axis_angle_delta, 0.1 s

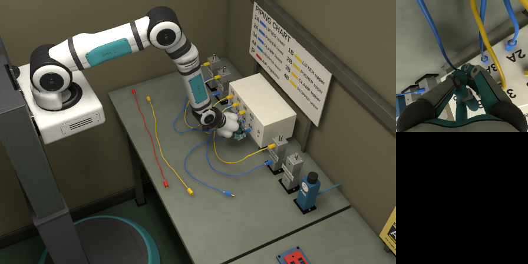R 691 -135 67, 69 -4 -72, 72 -5 69, 24, tips 0 32 90, 7 0 147, -3 -11 124, 8 -14 107, -9 0 147. Base. Camera -78 -1137 1398, 34 60 -73, 87 -49 0

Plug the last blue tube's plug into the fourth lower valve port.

position: 0.8 -0.1 0.3; rotation: -0.14 -0.99 0.06 0.9; gripper: 3.0; thumb: 0.0 -0.4 1.0; index: 0.2 -0.6 0.0; middle: -0.9 -0.5 -1.3; ring: 0.4 -0.2 -1.3; little: 0.3 -0.6 -0.2
base: 0.0 0.0 0.0
